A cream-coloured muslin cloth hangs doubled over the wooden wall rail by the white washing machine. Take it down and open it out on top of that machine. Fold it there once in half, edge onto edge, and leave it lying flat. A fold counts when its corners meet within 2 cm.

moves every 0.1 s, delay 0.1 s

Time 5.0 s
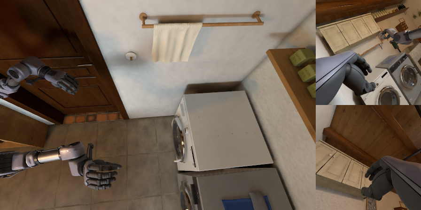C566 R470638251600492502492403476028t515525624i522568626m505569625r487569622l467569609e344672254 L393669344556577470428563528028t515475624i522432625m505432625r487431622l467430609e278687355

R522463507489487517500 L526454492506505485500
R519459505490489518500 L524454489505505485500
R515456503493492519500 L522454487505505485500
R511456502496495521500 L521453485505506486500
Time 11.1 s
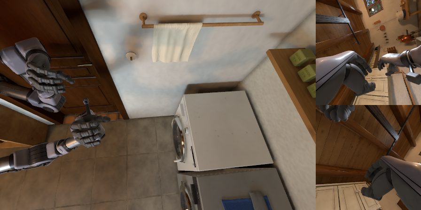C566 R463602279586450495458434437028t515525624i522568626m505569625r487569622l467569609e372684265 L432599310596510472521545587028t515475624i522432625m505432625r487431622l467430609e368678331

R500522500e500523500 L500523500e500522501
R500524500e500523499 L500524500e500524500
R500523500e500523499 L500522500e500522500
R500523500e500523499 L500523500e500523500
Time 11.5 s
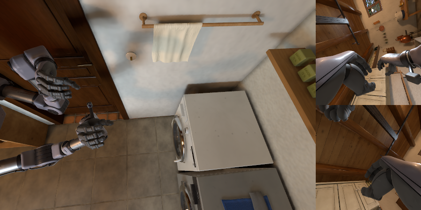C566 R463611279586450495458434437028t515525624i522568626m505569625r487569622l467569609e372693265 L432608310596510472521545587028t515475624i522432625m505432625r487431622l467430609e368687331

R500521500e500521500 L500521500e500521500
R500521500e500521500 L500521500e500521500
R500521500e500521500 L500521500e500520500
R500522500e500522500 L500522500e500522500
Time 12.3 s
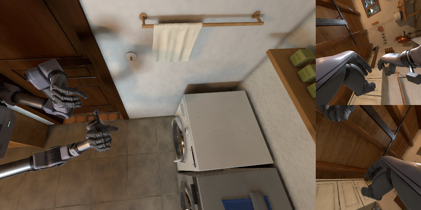C566 R463629279586450495458434437028t515525624i522568626m505569625r487569622l467569609e372711265 L432626310596510472521545587028t515475624i522432625m505432625r487431622l467430609e368705331

R500521500e500522500 L500522500e500522500
R500522500e500522500 L500522500e500522500
R500522500e500521499 L500521500e500521500
R500521500e500521500 L500521500e500520500
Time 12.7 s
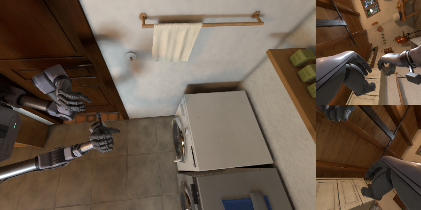C566 R463637279586450495458434437028t515525624i522568626m505569625r487569622l467569609e372719265 L432635310596510472521545587028t515475624i522432625m505432625r487431622l467430609e368713331

R500521500e500522499 L500521500e500521500
R500520500e501521500 L500520500e501520501
R500517500e502519500 L500517500e502518501
R500514500e501517500 L500514500e502515501
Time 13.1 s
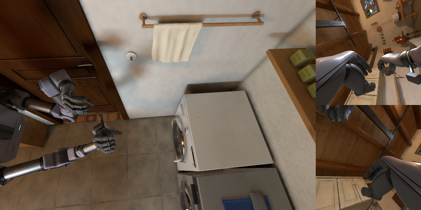C566 R463646279586450495458434437028t515525624i522568626m505569625r487569622l467569609e372728265 L432643310596510472521545587028t515475624i522432625m505432625r487431622l467430609e368722331

R500510500e501512500 L500511500e501511501
R500507500 L500508500
R500504500
hold
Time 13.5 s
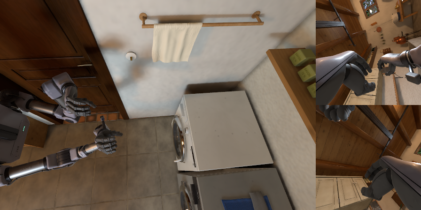C566 R463650279586450495458434437028t515525624i522568626m505569625r487569622l467569609e373733266 L432648310596510472521545587028t515475624i522432625m505432625r487431622l467430609e369727331

hold
R500501500
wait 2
R500503500e501503500 L500503500e501503501
R500508500e501508500 L500508500e501508501
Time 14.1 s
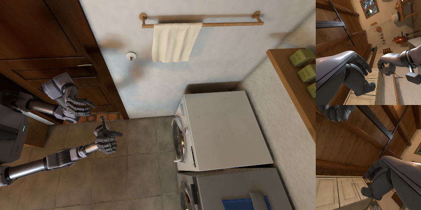C566 R463651279586450495458434437028t515525624i522568626m505569625r487569622l467569609e372734266 L432649310596510472521545587028t515475624i522432625m505432625r487431622l467430609e368727331

R500515500e500514500 L500514500e500514501
R500520500e500519499 L500520500e499520500
R500526500e499524499 L500526500e499525499
R500528500e499526499 L500528500e499527499
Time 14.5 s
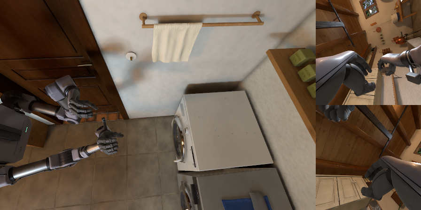C566 R463657279586450495458434437028t515525624i522568626m505569625r487569622l467569609e372739266 L432655310596510472521545587028t515475624i522432625m505432625r487431622l467430609e368732331

R500527500e499525499 L500527500e499526500
R500523500e500523500 L500524500e500523500
R500521500e500522500 L500522500e500522500
R500521500e500522500 L500521500e500521500
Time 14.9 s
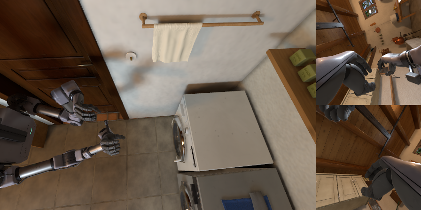C566 R463668279586450495458434437028t515525624i522568626m505569625r487569622l467569609e372749265 L432666310596510472521545587028t515475624i522432625m505432625r487431622l467430609e368743331

R500522500e500522500 L500521500e500521500
R500522500e500522500 L500522500e500521500
R500520500e500521500 L500520500e500520501
R500521500e500522500 L500522500e500521500
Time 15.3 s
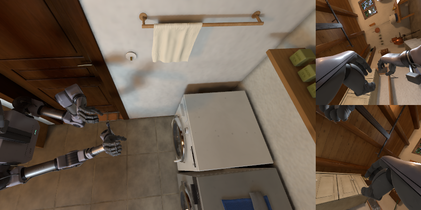C566 R463677279586450495458434437028t515525624i522568626m505569625r487569622l467569609e372758265 L432675310596510472521545587028t515475624i522432625m505432625r487431622l467430609e368752331

R500522500e500522500 L500522500e500522500
R500522500e500522500 L500522500e500522500
R500519500e501520500 L500519500e501519501
R500514500e502517500 L500514500e502515502
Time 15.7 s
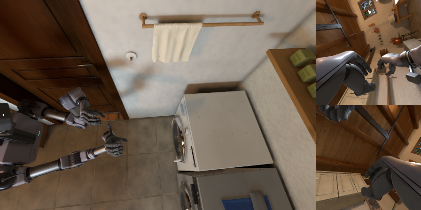C566 R463686279586450495458434437028t515525624i522568626m505569625r487569622l467569609e372767265 L432684310596510472521545587028t515475624i522432625m505432625r487431622l467430609e368761331

R500507500 L500507500
hold
hold
hold
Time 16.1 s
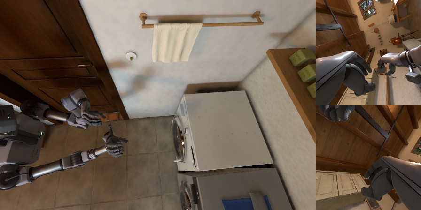C566 R463688279586450495458434437028t515525624i522568626m505569625r487569622l467569609e372771266 L432686310596509472521545587028t515475624i522432625m505432625r487431622l467430609e369765331

hold
hold
B502498502
B506494508
B513489515
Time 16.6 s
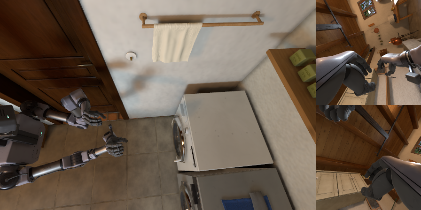C566 R464689280587450495459434437028t515525624i522568626m505569625r487569622l467569609e373771265 L432687310596510472521545587028t515475624i522432625m505432625r487431622l467430609e369765331

B520484523
B526478530
B532473537
B538469543
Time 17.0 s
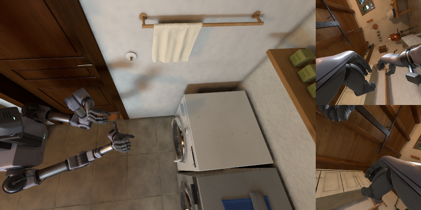C566 R473689286587450501463434434028t515525624i522568626m505569625r487569622l467569609e382772266 L440686314597510479514545588028t515475624i522432625m505432625r487431622l467430609e374765331

B543465549
B546462554
B550460558
B554457562
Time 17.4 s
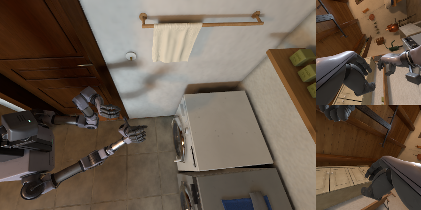C566 R491689301586450514473434430028t515525624i522568626m505569625r487569622l467569609e402771267 L454687324599510493502545589028t515475624i522432625m505432625r487431622l467430609e386765331

B556456563
B558454566
B559454567
B558454566
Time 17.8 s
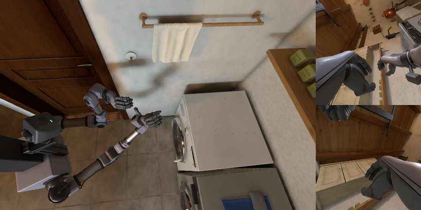C566 R512689324582450529486434426028t515525624i522568626m505569625r487569622l467569609e430771275 L471687340599510512485545588028t515475624i522432625m505432625r487431622l467430609e402765334

B558455566
B558455566
B555456563
B552458559
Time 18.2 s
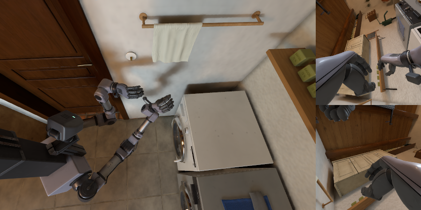C566 R527689351575450544501434425028t515525624i522568626m505569625r487569622l467569609e456771287 L484687359595510530469545584028t515475624i522432625m505432625r487431622l467430609e417765340

B547462554
B544465551
B538469545
B533473538
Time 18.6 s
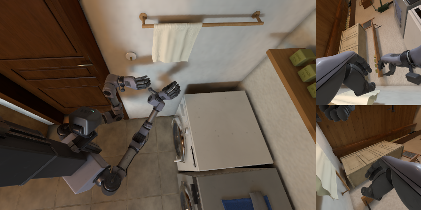C566 R536689375567450555512434426028t515525624i522568626m505569625r487569622l467569609e477771302 L492686376589509545456545578028t515475624i522432625m505432625r487431622l467430609e430765348

B528477532
B521482525
B515487518
B507494511
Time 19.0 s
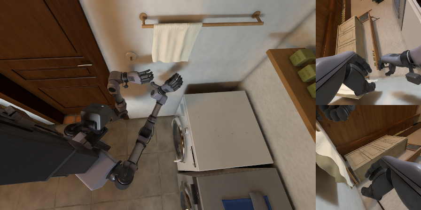C566 R539688389562450561519434427028t515525624i522568626m505569625r487569622l467569609e487771312 L495686386585509552450545574028t515475624i522432625m505432625r487431622l467430609e436765353

hold
hold
hold
hold
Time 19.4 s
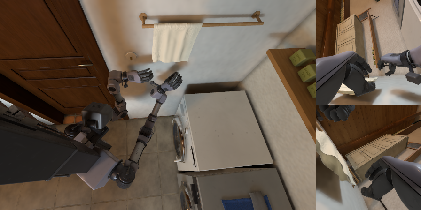C566 R538689391561450561520434427028t515525624i522568626m505569625r487569622l467569609e489772314 L494687387584510553448545573028t515475624i522432625m505432625r487431622l467430609e437765354

hold
hold
hold
hold
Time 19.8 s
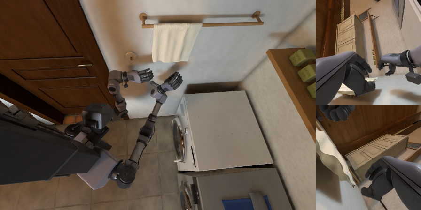C566 R538689391561450561520434427028t515525624i522568626m505569625r487569622l467569609e489772314 L495687387584510553449545573028t515475624i522432625m505432625r487431622l467430609e437765354

hold
R498493505500499500500 L500495503500499499500
R496485510499498501500 L499490506500497499500
R494477514498498502500 L499485510500496499500
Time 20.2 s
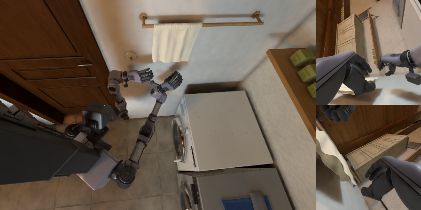C566 R538687392561450562520434427028t515525624i522568626m505569625r487569622l467569609e489771314 L495685388584509554448545573028t515475624i522432625m505432625r487431622l467430609e437765354

R494473517498498502500 L500481512501495498500
R495470517498497502500 L500478513501495498500
R497470514498497502500 L501477511500495498500
R500473509 L503478509500497498500
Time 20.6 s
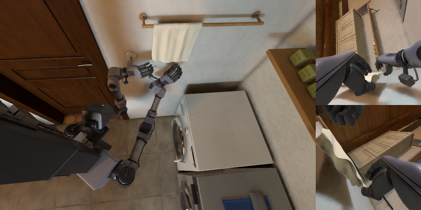C566 R536676399560454565525433430028t515525624i522568626m505569625r487569622l467569609e489759318 L495677393580507560444546569028t515475624i522432625m505432625r487431622l467430609e437759357

R503478504499499502500 L506481506
R507483501 L509485504
R510487501499501501500 L512487503
R514490501 L514489502
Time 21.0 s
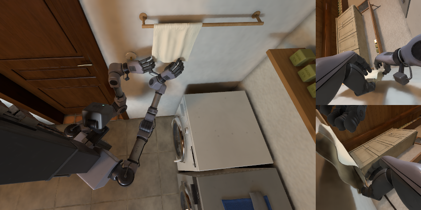C566 R538667401560455567527433431028t515525624i522568626m505569625r487569622l467569609e490749319 L498670396579506561444546569028t515475624i522432625m505432625r487431622l467430609e437752358

R516493501 L514490501
R518495500500501500500 L513492501
R518497500t500501500i500499500m500498500r500498500l500498500 L511492501i500502500m500502500r500501500l500502500
R514497500499499500500t500504499i500497499r500495500l501495500 L508495501t500498500m500501500r500503500l501504500
